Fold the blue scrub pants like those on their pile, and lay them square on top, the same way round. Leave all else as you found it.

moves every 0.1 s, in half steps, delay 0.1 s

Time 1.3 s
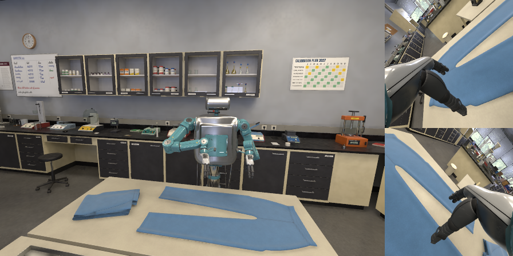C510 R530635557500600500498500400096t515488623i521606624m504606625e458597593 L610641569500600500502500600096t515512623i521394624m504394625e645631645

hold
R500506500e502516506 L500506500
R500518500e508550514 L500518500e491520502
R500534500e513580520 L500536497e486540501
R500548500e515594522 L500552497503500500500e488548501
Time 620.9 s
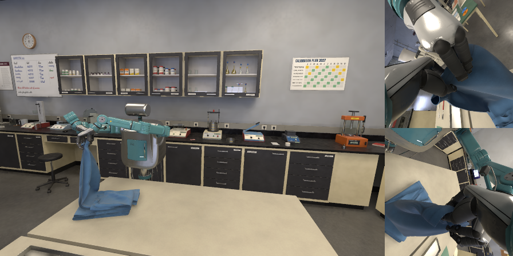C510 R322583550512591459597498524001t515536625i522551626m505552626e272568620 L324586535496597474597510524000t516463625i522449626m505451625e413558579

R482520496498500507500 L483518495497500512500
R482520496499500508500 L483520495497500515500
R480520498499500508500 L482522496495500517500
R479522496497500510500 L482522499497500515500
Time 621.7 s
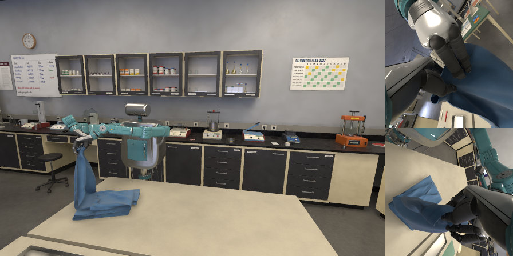C510 R313592548501590457597510524001t515536625i522551626m505552626e271571622 L315594534477592469592531523000t516463625i522449626m505451625e416567576

R482518496499500508500 L482520496496500514500t503469486
R480518498499500508500 L485518497496500514500
R483516498498500507500 L485518497497500512500
R485516497498500507500 L486516496496500511500
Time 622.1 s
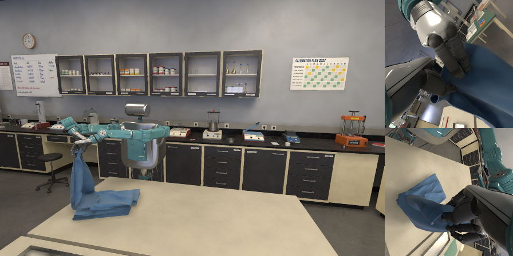C510 R308597547496590456596516524001t515536625i522551626m505552626e269572623 L311599533467588467588542522000t516463625i522449626m505451625e417573575

R488514497 L488514497497500510500
R490512497498500504500 L490512500499500508500
R494506499
L498502501498500501500
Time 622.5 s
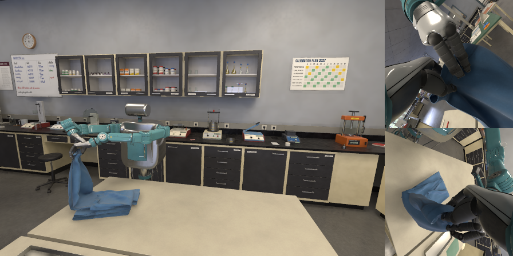C510 R306599547493589455595519524001t515536625i522551626m505552626e269573623 L308602532462586466586547521000t516463625i522449626m505451625e416576575

R500500500
hold
hold
hold
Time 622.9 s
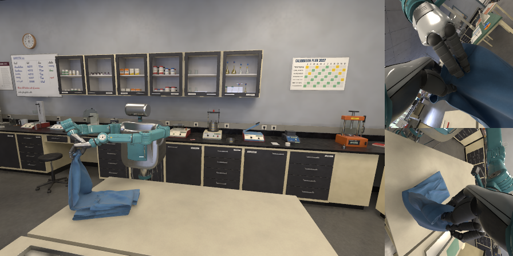C510 R306600547493589454595520524001t515536625i522551626m505552626e269573623 L308602532461585465585548521000t516463625i522449626m505451625e416576575

L500498500
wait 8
R510496503 L510496503
R518492504 L520492502
R525490506501500502500 L525490503501502502500
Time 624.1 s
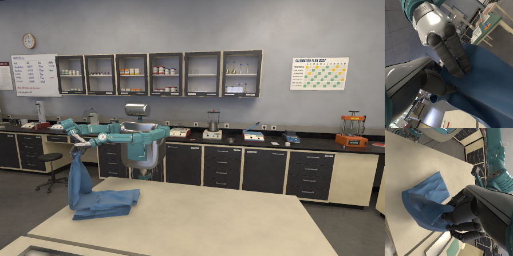C510 R307599547493589455595519523001t515536625i522551626m505552626e269573623 L309602533461585465585548521000t516463625i522449626m505451625e417576575

R527490505 L527490505
R528492503e506488495 L529490505
R529492505 L529490505
R533492507 L532490505
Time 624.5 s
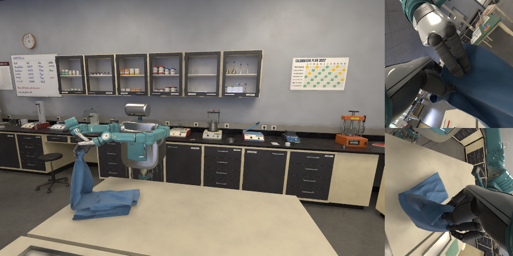C510 R314597548492589455595520524001t515536625i522551626m505552626e270571622 L315599534460585466585548521000t516463625i522449626m505451625e425575573

R535494506501502502500 L534492504503500500500
R537494504 L537492504
R537496504 L537494504e536492494
R538496506 L538496506e540492496
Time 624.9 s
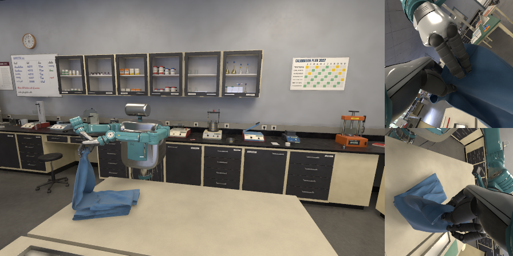C510 R320596549491589456595521523001t515536625i522551626m505552626e272570621 L322598535460585467585548521000t516463625i522449626m505451625e431575572

R539498505501500502500 L539496505
R544498504 L541496503503502500500
R544500504500500503500 L542498502
R544500504500500503500 L544500504501502502500
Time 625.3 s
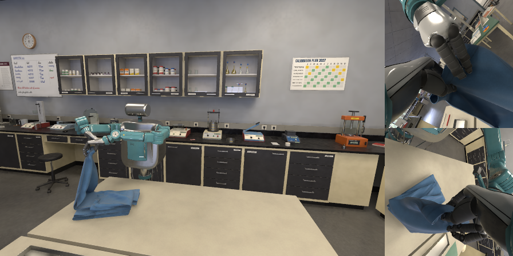C510 R330596550490589456595522523001t515536625i522551626m505552626e276570617 L331597535460586468585548521000t516463625i522449626m505451625e442574571

R545504502501500504500e520488487 L545504502501502502500
R548508503 L547508501502502503500
R550512502501500504500 L547510501
R550516502501500504500 L547514501502500503500
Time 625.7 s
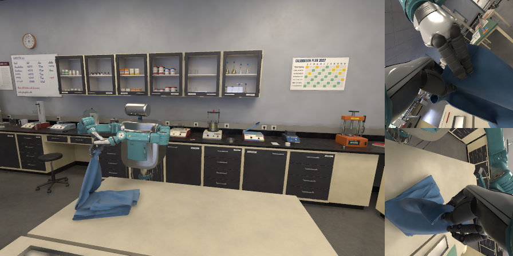C510 R340597550488589456594524523001t515536625i522551626m505552626e280568614 L341599536458585469584549521000t516463625i522449626m505451625e452576572

R550518502501500504500 L547518501
R550522502501500504500 L550520502501502504500
R548524500501500504500 L548520500
R548524500501500504500 L547522498502502503500
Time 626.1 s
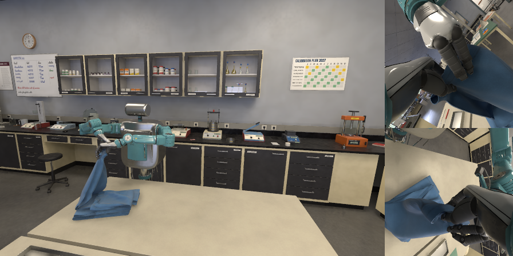C510 R349601551485589457593527523001t515536625i522551626m505552626e285568611 L350602536456584469583551520000t516463625i522449626m505451625e460579573

R547524498501502504500 L546522500
R546526500502502506500 L546524500502502503500e542502515
R544528498501500507500e538496483 L544524498
R546528497499500506500 L543524497501500504500
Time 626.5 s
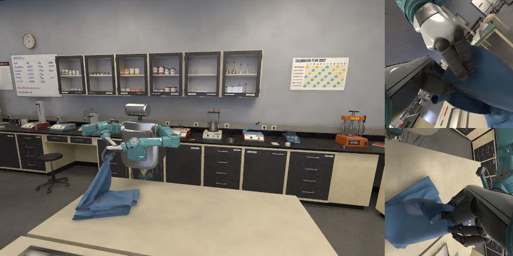C510 R358607550481589458593531523001t515536625i522551626m505552626e293569607 L359607536454584471583553520000t516463625i522449626m505451625e469581576

R544530498499500506500 L543526497
R543534499499500506500 L544532498502502503500
R543534497499500506500 L542530498
R542534498499502506500 L539532497501502502500
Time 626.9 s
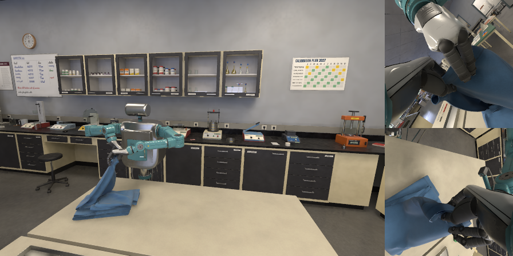C510 R368613550477588458591535522001t515536625i522551626m505552626e301570604 L368613535451583472581555520000t516463625i522449626m505451625e477582580

R539534497499502506500 L536532497500502503500
R534534498501500504500 L534530498501502504500
R533534500501500504500 L532530498
R532534498499500506500 L530530496501500502500
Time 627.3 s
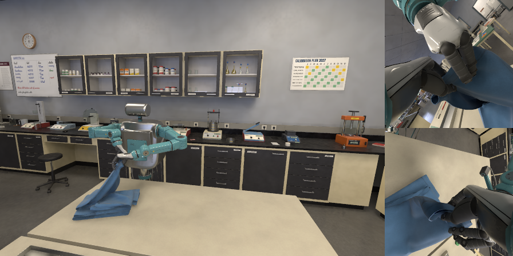C510 R375620549473587459590538522000t515536625i522551626m505552626e309572601 L376620535449582473580556520000t516463625i522449626m505451625e482586584

R529534498 L529530498501500502500
R526532497500500503500 L529528498500500503500
R524530499500500503500 L526528497500502503500
R523530497498500504500 L523528497
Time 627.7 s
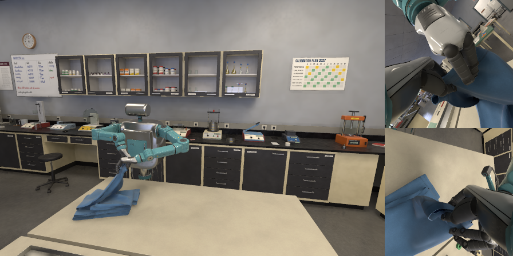C510 R381627549471586459589541522000t515536625i522551626m505552626e316576600 L382626534448581473579558520000t516463625i522449626m505451625e486593588

R522530498500500503500e526506497 L522528498501500502500
R522530498501500504500 L520526497500500503500
R518528496 L519526498500500503500
R516526498500500503500 L519524498
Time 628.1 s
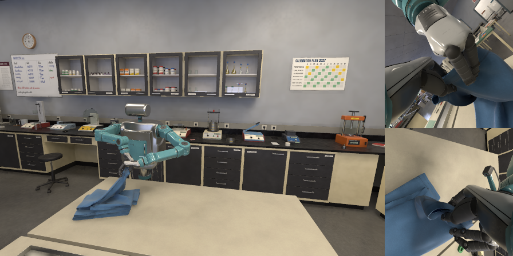C510 R386634548468585458587543522000t515536625i522551626m505552626e322577599 L386632533446580473579559519000t516463625i522449626m505451625e488600591

R514526499500500503500 L516524498501500502500
R513524497 L513522497
R513522497500500503500 L512520499500502503500
R510522497 L512518499
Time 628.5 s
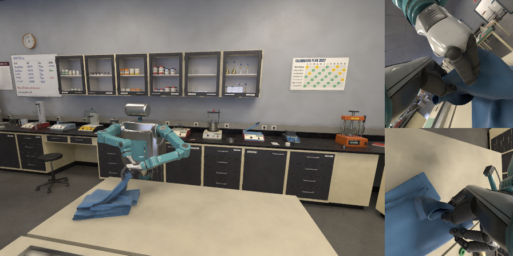C510 R389639547466584458587545521000t515536625i522551626m505552626e328581599 L389637533445579474578560519000t516463625i522449626m505451625e488606595

R510520500500500503500 L509518498501500502500
L506510498
hold
hold
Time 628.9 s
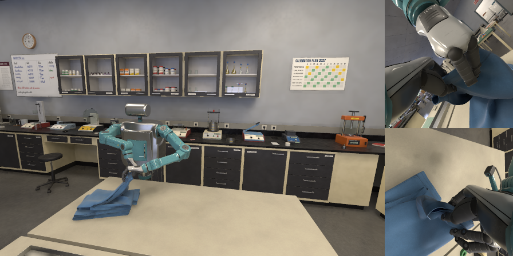C510 R390642547465584458586546521000t515536625i522551626m505552626e330582600 L391640533444579474577561519000t516463625i522449626m505451625e488608596

hold
R496492501 L497492502
R493484501500500497500 L494482502499500498500
R490478503 L490476503500500497500
R487476503500500497500 L488474501500500497500e502468486
